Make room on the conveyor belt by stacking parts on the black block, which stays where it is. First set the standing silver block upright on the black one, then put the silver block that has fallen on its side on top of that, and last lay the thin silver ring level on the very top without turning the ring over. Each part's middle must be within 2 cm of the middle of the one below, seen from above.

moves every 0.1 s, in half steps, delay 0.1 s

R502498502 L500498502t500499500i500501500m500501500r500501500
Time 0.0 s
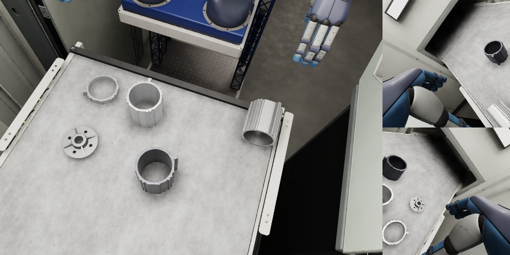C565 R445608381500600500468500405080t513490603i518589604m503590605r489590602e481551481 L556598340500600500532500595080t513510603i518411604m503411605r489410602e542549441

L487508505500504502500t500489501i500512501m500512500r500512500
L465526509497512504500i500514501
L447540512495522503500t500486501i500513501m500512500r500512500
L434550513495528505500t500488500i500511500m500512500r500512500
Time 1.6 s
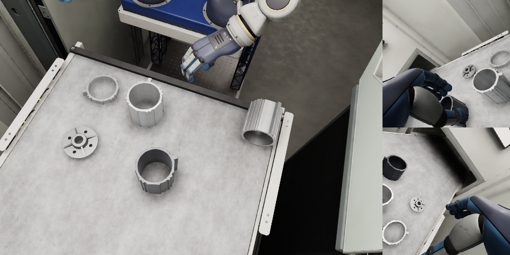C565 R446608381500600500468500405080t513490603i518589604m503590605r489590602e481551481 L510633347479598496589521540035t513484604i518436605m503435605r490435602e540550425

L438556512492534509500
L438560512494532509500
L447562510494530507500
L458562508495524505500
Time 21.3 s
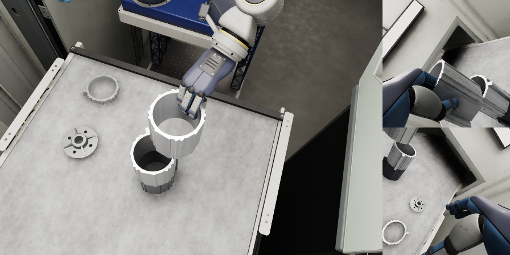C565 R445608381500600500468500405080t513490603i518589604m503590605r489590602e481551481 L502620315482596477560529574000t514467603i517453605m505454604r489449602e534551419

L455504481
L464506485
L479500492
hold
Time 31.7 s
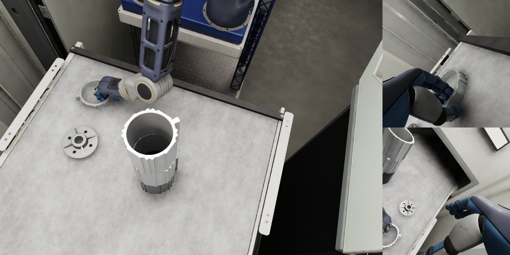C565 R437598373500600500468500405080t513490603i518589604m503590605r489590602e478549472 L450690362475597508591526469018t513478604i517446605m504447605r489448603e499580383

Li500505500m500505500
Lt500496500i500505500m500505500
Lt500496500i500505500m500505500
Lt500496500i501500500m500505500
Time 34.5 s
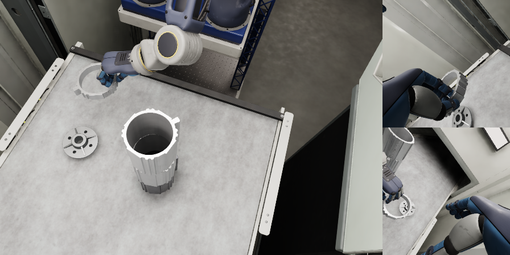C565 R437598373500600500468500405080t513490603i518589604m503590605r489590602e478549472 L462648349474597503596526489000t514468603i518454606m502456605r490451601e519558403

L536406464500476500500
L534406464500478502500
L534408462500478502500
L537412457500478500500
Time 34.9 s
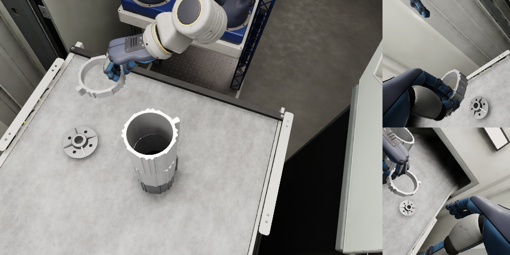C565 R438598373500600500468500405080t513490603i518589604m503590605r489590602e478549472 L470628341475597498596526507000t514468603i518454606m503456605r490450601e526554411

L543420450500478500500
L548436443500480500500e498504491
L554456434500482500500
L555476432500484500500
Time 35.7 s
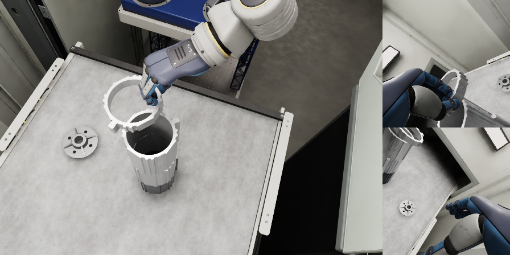C565 R438598373500600500468500405080t513490603i518589604m503590605r489590602e478549472 L491607314476597491591526533000t514468603i518454606m504456605r490450601e527556404

L525508468
L517506479
L508502491
hold
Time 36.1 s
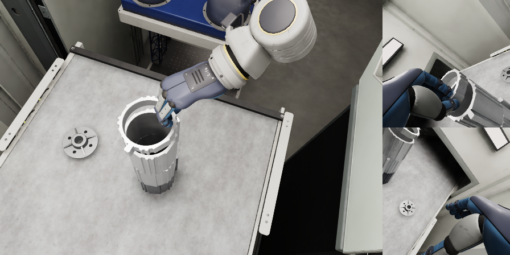C565 R438598373500600500468500405080t513490603i518589604m503590605r489590602e478549472 L496609306476597491590525535000t514468603i518454606m504456605r490450601e527560397

hold
hold
hold
L501506504497500504500
L501516506496500507500
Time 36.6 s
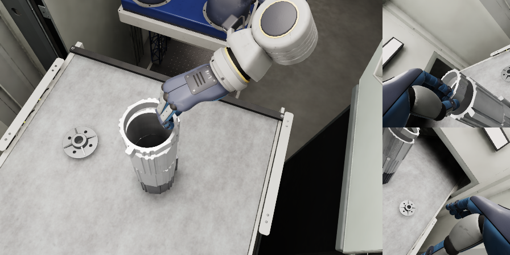C565 R438598373500600500468500405080t513490603i518589604m503590605r489590602e478549472 L497609306476597491590526535000t514468603i518454606m504456605r490450601e527560396

L501520506496500509500t499471484i498522487
L501518504496500507500
L502516502
L502514502500500502500
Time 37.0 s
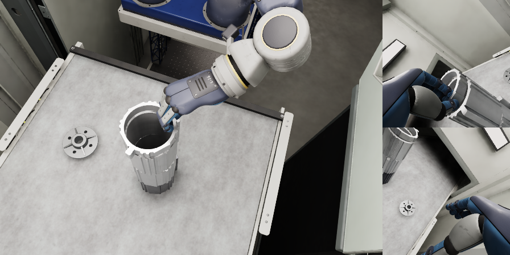C565 R438598373500600500468500405080t513490603i518589604m503590605r489590602e478549472 L496614306471595488589532534000t513468603i517454605m504456605r490450601e528560397

L500506502
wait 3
Lt499478490i499517492m500509495
Lt499492498i500506498m500503499r500501500
Lt500501500i500499500m500499500r500499500
Lt500503500i500497500m501497500r500497500
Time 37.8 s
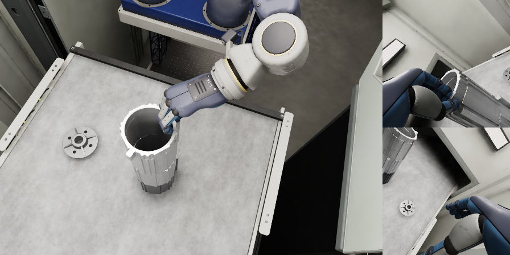C565 R438598373500600500468500405080t513490603i518589604m503590605r489590602e478549472 L496615306470595488588532534001t513469604i518454605m503456605r490450601e528560396

Lt500504499i500495499m500495499r500495500
Lt499517500i500485499m500484499r500487501
Lt499518500i500483499m500482500
Lt500512500i500488500m500487500
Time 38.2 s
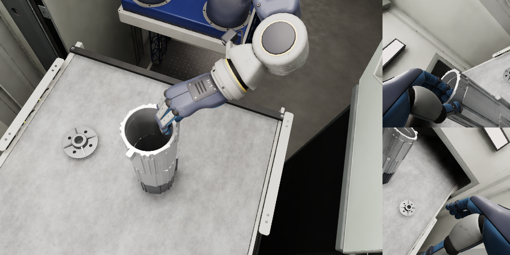C565 R438598373500600500468500405080t513490603i518589604m503590605r489590602e478549472 L496615306470595488588532534013t513475604i518448605m503449605r490444601e528560396

Lt500504500
hold
L502496502
L502484502
L504468503r500499500
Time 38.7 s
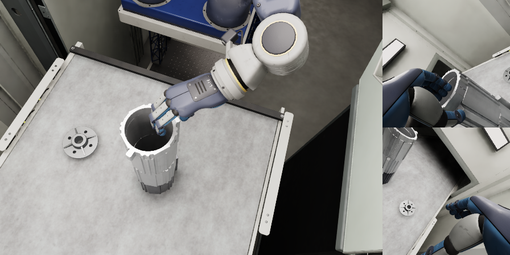C565 R438598373500600500468500405080t513490603i518589604m503590605r489590602e478549472 L496615306470595489588532534037t513486604i518436605m503436605r490436602e528560396

L515454505
L533450509
L556456514
L574464517
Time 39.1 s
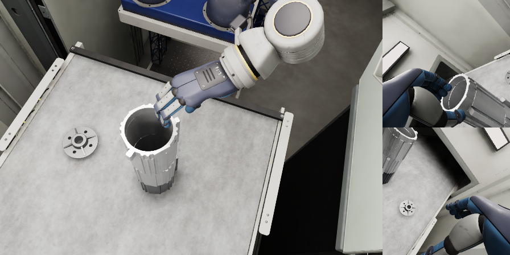C565 R438598373500600500468500405080t513490603i518589604m503590605r489590602e478549472 L500607307470595488588532534037t513486604i518436605m503436605r490435602e530559398

L580470518
L576474516
L569478514
L560480514
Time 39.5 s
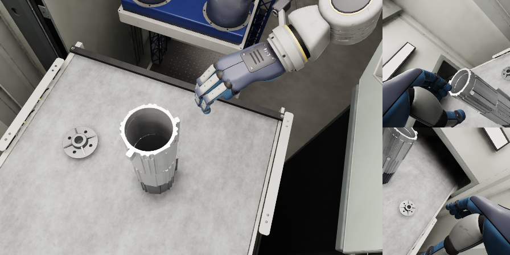C565 R438598373500600500468500405080t513490603i518589604m503590605r489590602e478549472 L516600310470595488588532534037t513486604i518436605m503436605r490435602e535557400

L553482513
L543486511
L523492507
L507496504
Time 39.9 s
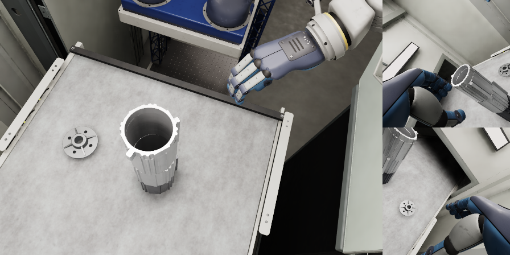C565 R438598373500600500468500405080t513490603i518589604m503590605r489590602e478549472 L527597312470595488588532534037t513486604i518436605m503436605r490435602e539557400

hold
hold
hold
hold
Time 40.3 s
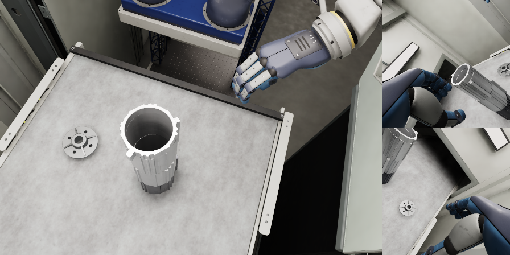C565 R438598373500600500468500405080t513490603i518589604m503590605r489590602e478549472 L528596313470595488588532534037t513486604i518436605m503436605r490435602e539557400

hold
hold
hold
hold
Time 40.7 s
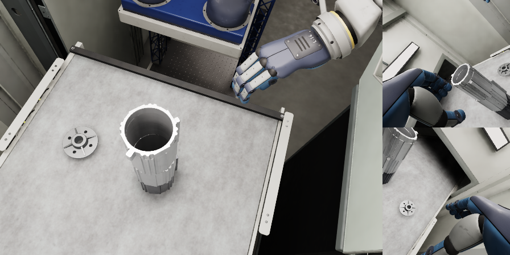C565 R438598373500600500468500405080t513490603i518589604m503590605r489590602e478549472 L528596313470595488588532534037t513486604i518436605m503436605r490435602e539557400

done
